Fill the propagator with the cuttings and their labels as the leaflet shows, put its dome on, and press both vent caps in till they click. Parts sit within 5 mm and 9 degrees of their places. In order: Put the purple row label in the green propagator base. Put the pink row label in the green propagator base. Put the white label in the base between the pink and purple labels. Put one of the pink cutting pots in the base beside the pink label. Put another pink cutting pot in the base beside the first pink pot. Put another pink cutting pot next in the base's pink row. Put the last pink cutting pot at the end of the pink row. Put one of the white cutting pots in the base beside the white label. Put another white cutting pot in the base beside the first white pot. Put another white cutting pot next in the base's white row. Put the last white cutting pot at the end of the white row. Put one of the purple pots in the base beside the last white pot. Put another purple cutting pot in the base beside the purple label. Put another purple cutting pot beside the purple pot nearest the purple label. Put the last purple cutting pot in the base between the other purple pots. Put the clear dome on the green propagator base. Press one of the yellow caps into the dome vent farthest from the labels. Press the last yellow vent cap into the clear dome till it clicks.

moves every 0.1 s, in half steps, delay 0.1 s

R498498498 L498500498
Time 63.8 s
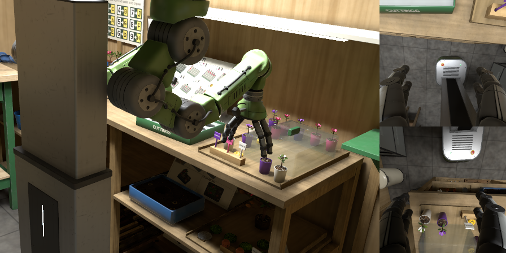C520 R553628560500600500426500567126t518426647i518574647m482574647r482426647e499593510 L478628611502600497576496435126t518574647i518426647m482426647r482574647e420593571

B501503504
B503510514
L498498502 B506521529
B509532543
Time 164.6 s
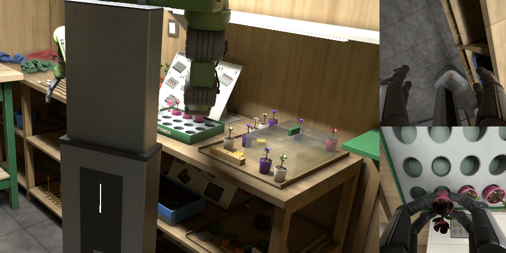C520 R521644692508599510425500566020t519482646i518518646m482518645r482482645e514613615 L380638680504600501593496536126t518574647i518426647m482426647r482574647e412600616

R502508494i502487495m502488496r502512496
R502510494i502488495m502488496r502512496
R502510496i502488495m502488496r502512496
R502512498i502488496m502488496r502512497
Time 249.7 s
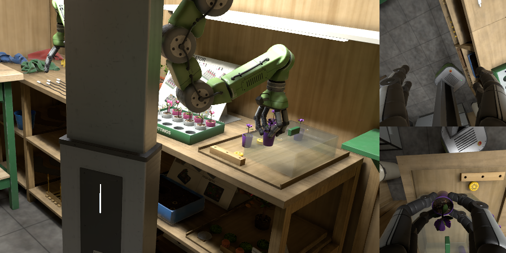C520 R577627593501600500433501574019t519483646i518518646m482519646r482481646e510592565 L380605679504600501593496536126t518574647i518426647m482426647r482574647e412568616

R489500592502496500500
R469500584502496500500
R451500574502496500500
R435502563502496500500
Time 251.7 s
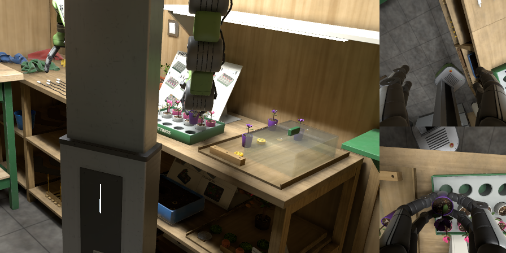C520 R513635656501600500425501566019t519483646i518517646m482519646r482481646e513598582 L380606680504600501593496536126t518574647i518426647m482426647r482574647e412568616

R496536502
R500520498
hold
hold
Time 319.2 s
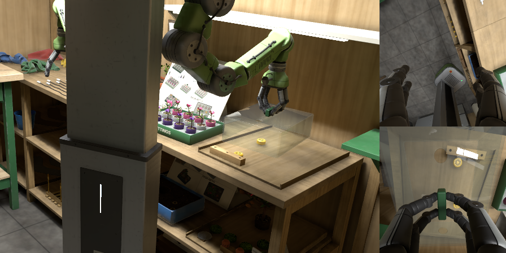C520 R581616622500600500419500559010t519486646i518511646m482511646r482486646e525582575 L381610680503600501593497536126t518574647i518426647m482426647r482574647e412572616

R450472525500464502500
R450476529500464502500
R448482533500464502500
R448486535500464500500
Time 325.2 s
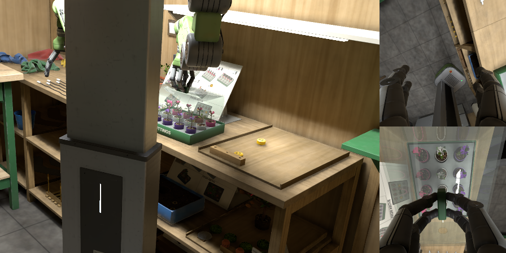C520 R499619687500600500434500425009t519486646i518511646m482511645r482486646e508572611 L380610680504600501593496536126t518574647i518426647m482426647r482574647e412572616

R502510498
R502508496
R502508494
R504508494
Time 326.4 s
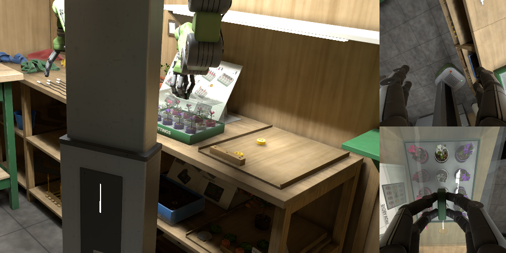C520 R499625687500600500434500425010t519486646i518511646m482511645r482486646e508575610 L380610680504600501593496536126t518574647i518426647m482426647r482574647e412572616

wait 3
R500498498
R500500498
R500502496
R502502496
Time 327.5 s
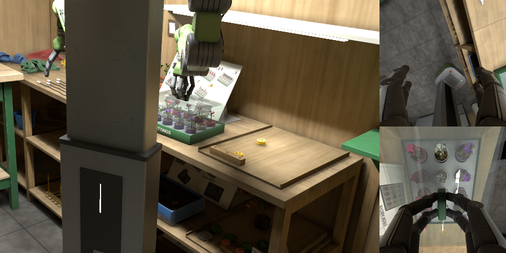C520 R499627686500600500434500425010t519486646i518511646m482511645r482486646e508576610 L380610680504600501593496536126t518574647i518426647m482426647r482574647e412572616

R502504498
R502504498
R500504498
R500504496
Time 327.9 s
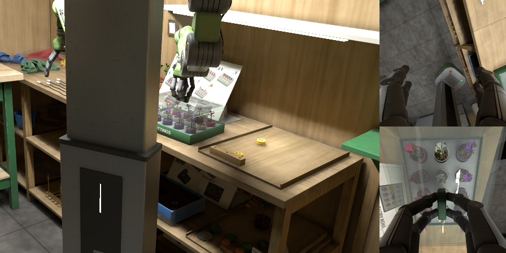C520 R499629687500600500434500425009t519486646i518511646m482511645r482486646e509576610 L380610680504600501593496536126t518574647i518426647m482426647r482574647e412572616

R500506496
R500510496
R500496496
hold
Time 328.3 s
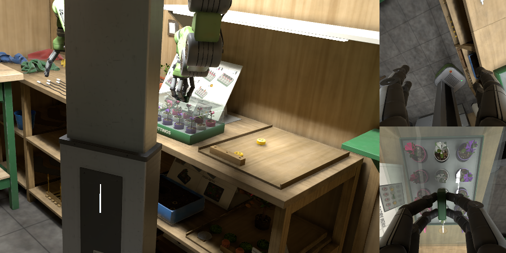C520 R499629687500600500434500425009t519486646i518511646m482511645r482486646e508576610 L380610680504600501593496536126t518574647i518426647m482426647r482574647e412572616

hold
R502498498
hold
hold
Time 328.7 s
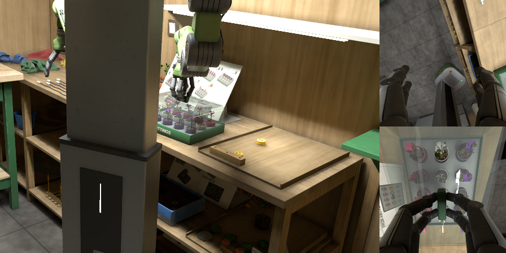C520 R499629687500600500434500425009t519486646i518511646m482511645r482486646e508576610 L380610680504600501593496536126t518574647i518426647m482426647r482574647e412572616

R500500496
R500504496
R500506496
hold
R502508496
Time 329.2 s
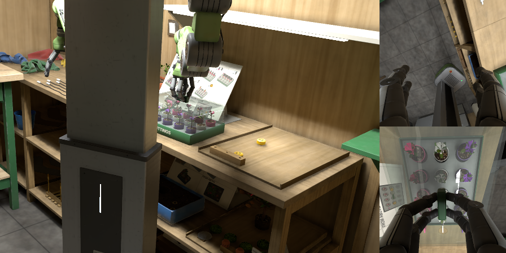C520 R499629687500600500434500425009t519486646i518511646m482511645r482486646e508577610 L380610680504600501593496536126t518574647i518426647m482426647r482574647e412572616

hold
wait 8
R502498498500500500500
hold
hold
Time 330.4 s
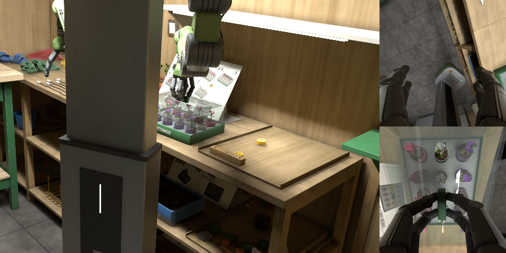C520 R499629687500600500434500425009t519486646i518511646m482511645r482486646e508576610 L380610680504600501593496536126t518574647i518426647m482426647r482574647e412572616

hold
hold
R502496496
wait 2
Ri500470483
R500498498t500519491i500475488m500473485r500527486
Rt500507497i500490496m500489496r500511496
Rt500499500i500501500m500500501r500500501
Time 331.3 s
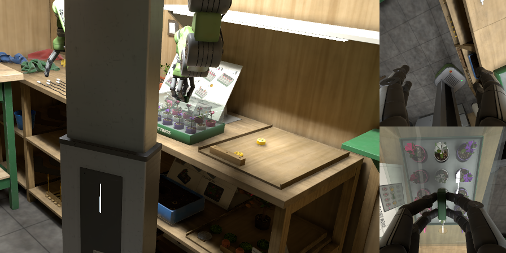C520 R499629687500600500434500425010t519486646i518512647m482511645r482486646e508577610 L380610680504600501593496536126t518574647i518426647m482426647r482574647e412572616

Rt500499500m500501500r500499500
Rt500499500i500501500m500501500r500499500
Rt500499499i500501499m500502499r500499499
Rt500495499i500506499m500506499r500496499
Rt500489500i500514500m500513500r500488500
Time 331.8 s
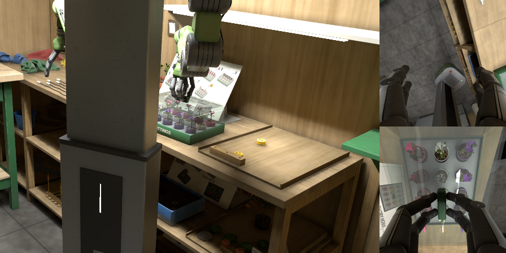C520 R499628687500600500434500425016t519483646i518514646m482514646r482483646e508576610 L380610680504600501593496536126t518574647i518426647m482426647r482574647e412572616

Rt500489501i500514501m500513501r500488501
Rr500492501
Ri500504500r500497500
Rm500502500
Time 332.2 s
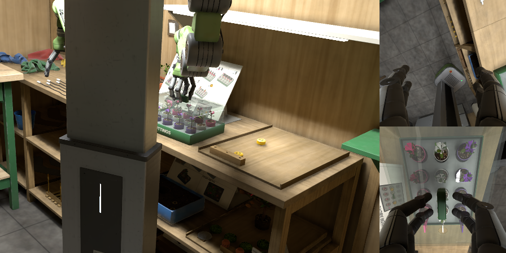C520 R499629687500600500434500425041t519471646i518528647m482527646r482471647e508576610 L380610680504600501593496536126t518574647i518426647m482426647r482574647e412572616

hold
Rm500501500
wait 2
R504494494
R508488488
R522482480
R540480470i500501500m500501500
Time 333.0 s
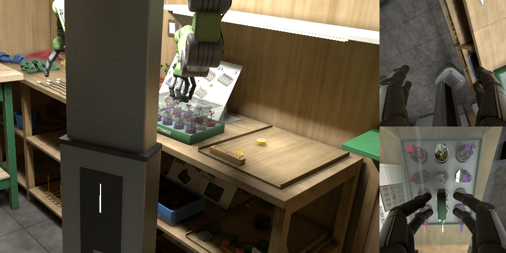C520 R500628686500600500434500425042t519471647i518529647m482529646r482471646e509576609 L380610680504600501593496536126t518574647i518426647m482426647r482574647e412572616

R560484459
R573492449
R577498445
R577498445t500499500r500499500
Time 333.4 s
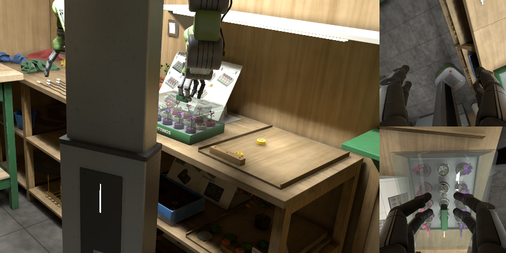C520 R511625679500600501434500425042t519471647i518529647m482529646r482471646e513577602 L380610680504600501593496536126t518574647i518426647m482426647r482574647e412572616

R577500445
R577502447
R579506449
R580508451m500501500
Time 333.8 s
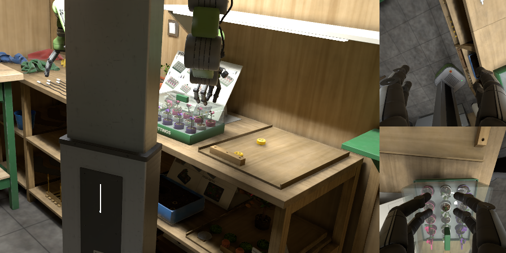C520 R526625668500600501434500425043t519470647i518529647m482529646r482470646e517579592 L380610680504600501593496536126t518574647i518426647m482426647r482574647e412572616

R582516457
R582522463
R582526471
R580528477i500501500r500499500
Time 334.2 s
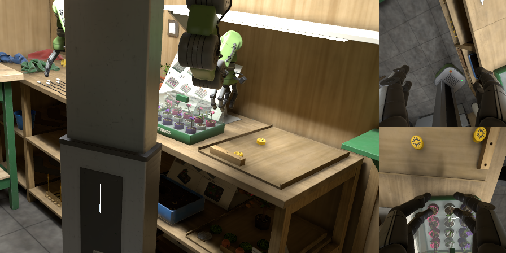C520 R543628659499600500434500425043t519470647i518529647m482530646r482470646e520580587 L380610680504600501593496536126t518574647i518426647m482426647r482574647e412572616

R580532479
R582532481
R584532481
R586532481t500499500
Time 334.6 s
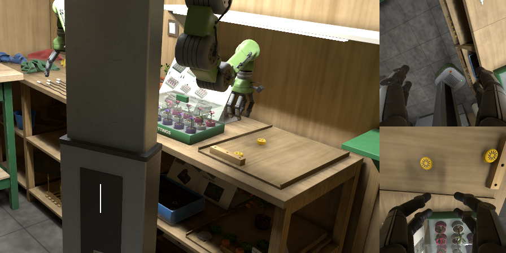C520 R560634655499600500434499424044t519470647i518530647m482530646r482470646e525582587 L380610680504600501593496536126t518574647i518426647m482426647r482574647e412572616

R582536479
R576542479
R556548483
R536550488
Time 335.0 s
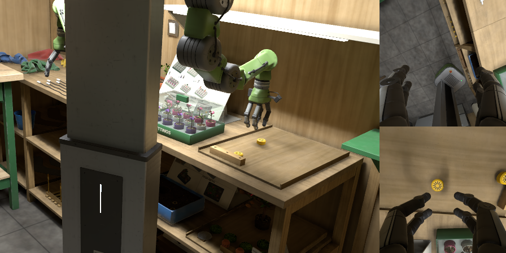C520 R577642651499600500434499424045t519469647i518530647m482530646r482470646e531583590 L381610680504600501593496536126t518574647i518426647m482426647r482574647e412572616

R520544492
R510532496
R504516498
hold
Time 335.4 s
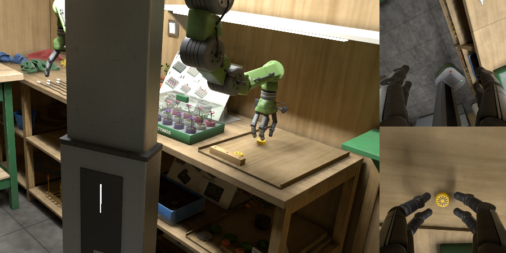C520 R583651650499600500434500424045t519469647i518530647m482530646r482470646e534585591 L381610680504600501593496536126t518574647i518426647m482426647r482574647e412572616

hold
hold
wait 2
R498500500
hold
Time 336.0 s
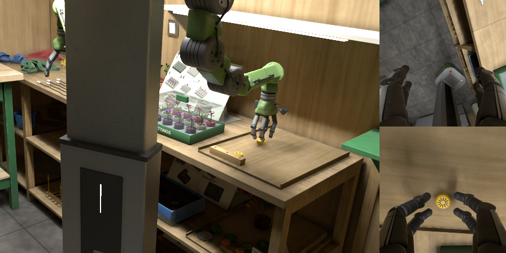C520 R583652650500600500434500425045t519469647i518530647m482530646r482470646e534585591 L381610680504600501593496536126t518574647i518426647m482426647r482574647e412572616

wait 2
R498500498
R496502498
R496504500
R496506500
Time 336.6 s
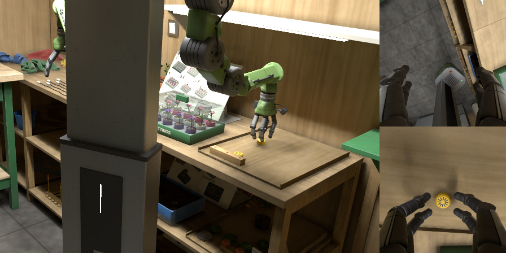C520 R582652650500600500434500425045t519469647i518530647m482530646r482470646e534585591 L381610680504600501593496536126t518574647i518426647m482426647r482574647e412572616

R498508500t500502499i500496499m500496499r500504499
R498510500t500506499i500490498m500491498r500509498
R500512500t500500501i500499500m500500501r500500501
R500512500t500499501i500503501m500503501r500498501
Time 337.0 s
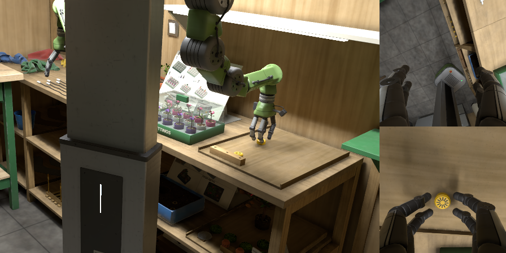C520 R582654651500600500434500425039t519472646i518526646m482527646r482473646e534585591 L381610680504600501593496536126t518574647i518426647m482426647r482574647e412572616

R498510498r500496501
R498508498
R498506498
hold
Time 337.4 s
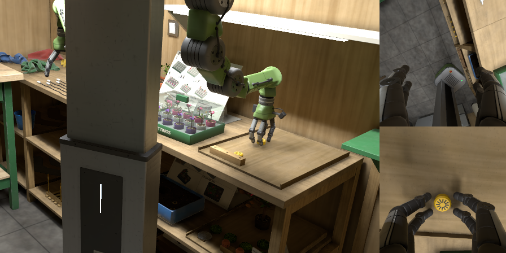C520 R582657651500600500434500425042t519471647i518529647m482529647r482471647e534586591 L381610680504600501593496536126t518574647i518426647m482426647r482574647e412572616

hold
R500500498t500501500i500499500m500499500
Rt500505500i500495500m500495500r500505500
hold
Rt500506500i500495500m500495500r500505500
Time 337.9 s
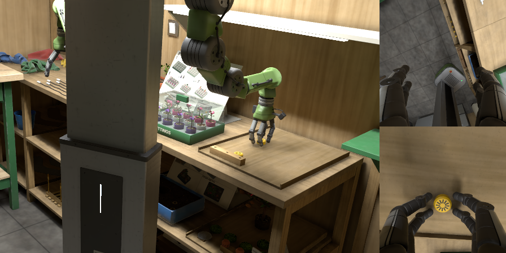C520 R582657651500600500434500425037t519474647i518527647m482527647r482473647e534586591 L381610680504600501593496536126t518574647i518426647m482426647r482574647e412572616

Rt500506500i500495500m500495500r500505500
Rt500506500i500495500m500495500r500505500
Rt500506500i500495500m500495500r500505500
Rt500505500i500494500m500495500r500505500
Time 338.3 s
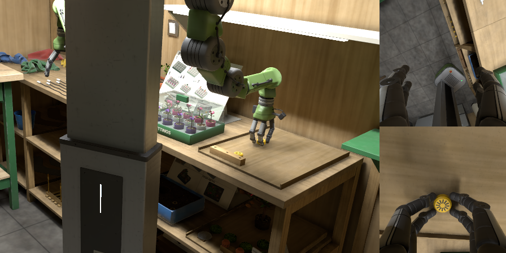C520 R582657651500600500434500425024t519481647i518521647m482521647r482479647e534586591 L381610680504600501593496536126t518574647i518426647m482426647r482574647e412572616

Rt500505500i500494500m500495500r500505500
Rt500505500i500494500m500495500r500505500
Rt500501500i500499500m500499500r500505500
Rt500502499i500497499m500498499r500502499
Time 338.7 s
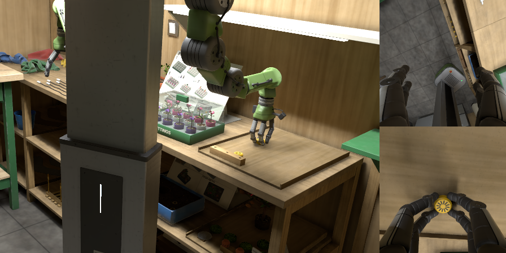C520 R582657651500600500434500425015t519485647i518516648m482517647r482484647e534586591 L381610680504600501593496536126t518574647i518426647m482426647r482574647e412572616

Rt500509496i500486494m500487495r500511495
Rt500516493i500477490m500478491r500519491
Rt500514494i500480491m500481492r500517492
Rr500517493
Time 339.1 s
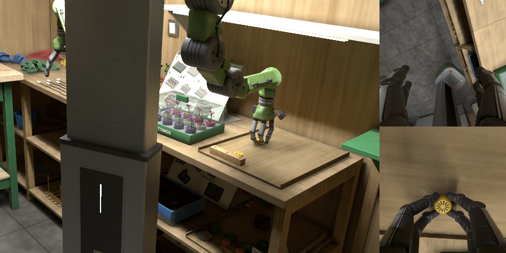C520 R582657651500600500434500425010t519488646i518513646m482514646r482485646e534586591 L381610680504600501593496536126t518574647i518426647m482426647r482574647e412572616

R498492498
R498480496
R498466496
R498452498
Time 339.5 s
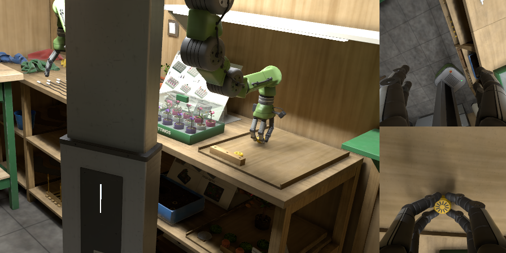C520 R582655650500600500434500425006t520491645i518512646m482514646r482485646e533586591 L381610680504600501593496536126t518574647i518426647m482426647r482574647e412572616

R486442500
R466438504500500502500t499511495i500481491m500481491r500520491
R446442505t499512494i500478490m500479490r500523490
R436448507t499514493i500476488m500476488r500525488
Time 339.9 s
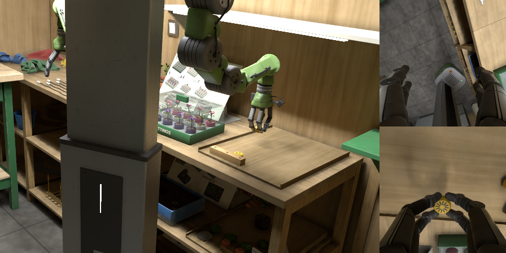C520 R577643651500600501434500425005t520491645i518512646m482513646r482485646e531584589 L381610680503600501593497536126t518574647i518426647m482426647r482574647e412572616

R430454507
R428456509e474482490
R428454509
R430452507
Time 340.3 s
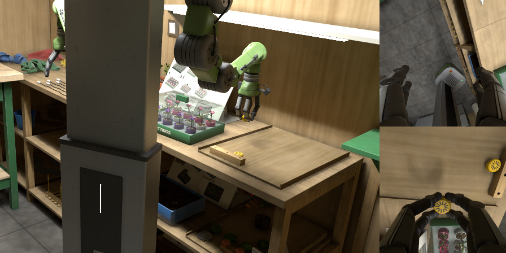C520 R563633653500600501434501425004t520492645i518512645m482513645r482485646e525582586 L380610680504600501593497536126t518574647i518426647m482426647r482574647e412572616

R428456509
R428460515
R426466521
R426474527
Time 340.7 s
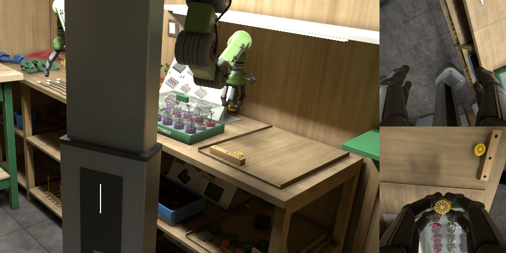C520 R548625656500600500434500425004t520492645i518512645m482513645r482485646e521579585 L380610680503600501593497536126t518574647i518426647m482426647r482574647e412572616

R428484533
R430490537t499511495i500480491m500481491r500522491
R428492537t499509496i500483492m500483493r500519492
R428492537t499508496i500484493m500485493r500518493
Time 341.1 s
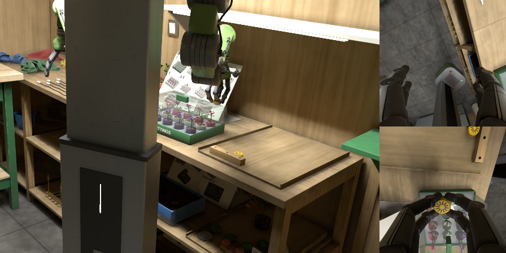C520 R533622663500600500434500425004t520492645i518512645m482513645r482485646e518578588 L380610680503600501593497536126t518574647i518426647m482426647r482574647e412572616

R434492535
R444492529t499509495i500483492m500483492r500519491
R458494522t499511495i500480491m500481491r500522490
R470496516t499509496i500484493m500484493r500518492
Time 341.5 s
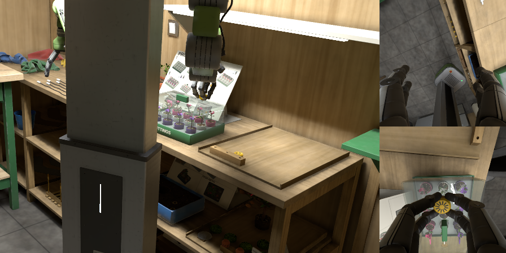C520 R520620670500600500434500425005t520491645i518512645m482513645r482485646e516577594 L380610680504600501593496536126t518574647i518426647m482426647r482574647e412572616

R482498510
hold
hold
hold
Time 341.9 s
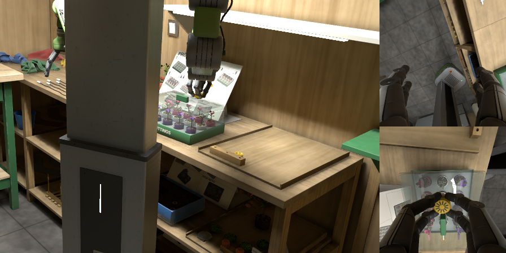C520 R516620673499600500434500425005t520491645i518512645m482513646r482485646e514577597 L380610680504600501593496536126t518574647i518426647m482426647r482574647e412572616

hold
hold
R502500496
R504500496
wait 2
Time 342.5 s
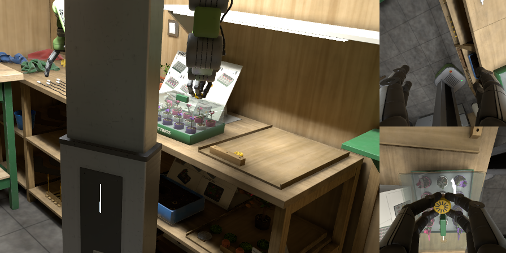C520 R517620672499600500434500425005t520491645i518512645m482513646r482485646e514577597 L380610680504600501593496536126t518574647i518426647m482426647r482574647e412572616

hold
R502500496
R502504496
R502508494
R502512494
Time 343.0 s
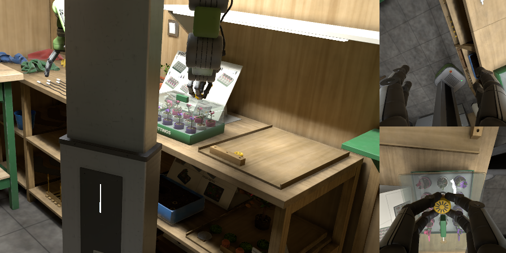C520 R517621672499600500434500425005t520491645i518512645m482513646r482485646e515577596 L380610680504600501593496536126t518574647i518426647m482426647r482574647e412572616

R504516494
R504518496
R504516496
R502514496
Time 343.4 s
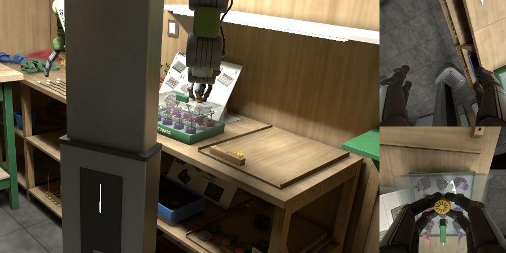C520 R517625671499600500434500425005t520491645i518512645m482513646r482485646e515579595 L380610680504600501593496536126t518574647i518426647m482426647r482574647e412572616

R500510498
R500508498
hold
hold
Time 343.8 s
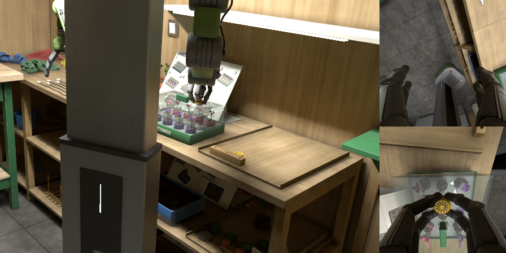C520 R517627671499600500434500425005t520491645i518512645m482513646r482485646e515580595 L380610680504600501593496536126t518574647i518426647m482426647r482574647e412572616

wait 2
R502500498
hold
R502502498
R500504498
R500504496
R500504496
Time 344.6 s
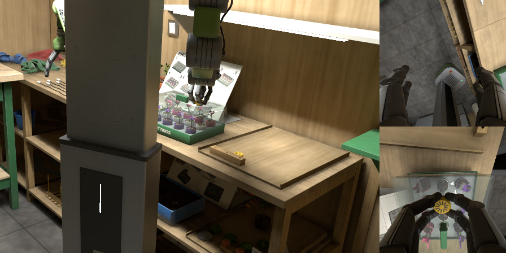C520 R518627672499600500434500425005t520491645i518512645m482513646r482485646e515580595 L380610680504600501593496536126t518574647i518426647m482426647r482574647e412572616

R500504496
R500504498
R500504498
R500506498
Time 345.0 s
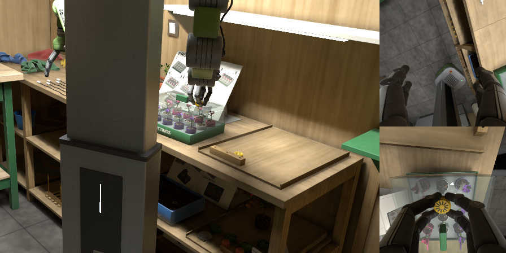C520 R518628671499600500434500425005t520491645i518512645m482513646r482485646e515581595 L380610680504600501593496536126t518574647i518426647m482426647r482574647e412572616

R500506498
R500506498
R502504498
R502506496t499510495i500481491m500482492r500521491
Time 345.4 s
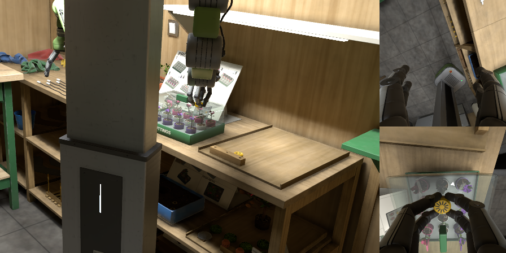C520 R517629672499600500434500425004t520491645i518512645m482513646r482485646e515581595 L380610680504600501593496536126t518574647i518426647m482426647r482574647e412572616

R502498498t499512493i500478489m500479489r500524489
R502496498t499513493m500478489
hold
hold
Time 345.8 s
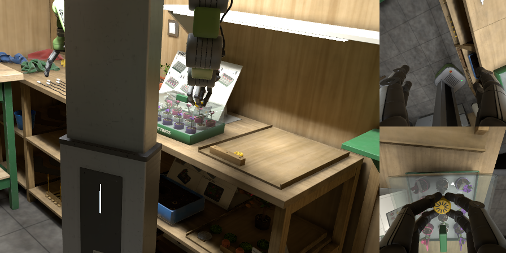C520 R517629672499600500434500425004t520492644i518512645m482513645r482485646e515581595 L380610680504600501593496536126t518574647i518426647m482426647r482574647e412572616

hold
hold
R502498496t499507497i500484493m500485494r500518493
R502500496
R502504496m500485493
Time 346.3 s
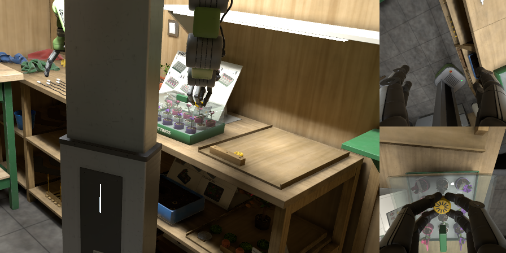C520 R517629672499600500434500425004t520492645i518512645m482513645r482485646e515581595 L380610680504600501593496536126t518574647i518426647m482426647r482574647e412572616

R502508496t498508496m500484493
R502508496t498509496r500519492
R502508496t499511495i500481491m500481491r500521491
Rt499512493i500478489m500479489r500524489
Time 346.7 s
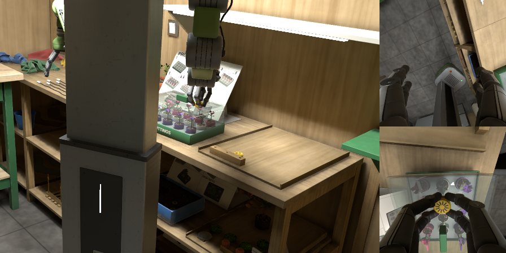C520 R517629672499600501434500425004t520492645i518512645m482513645r482485646e515581595 L380610680504600501593496536126t518574647i518426647m482426647r482574647e412572616

Rt499513493i500477488m500477488r500525488
R502504496
R500504494m500477489
hold
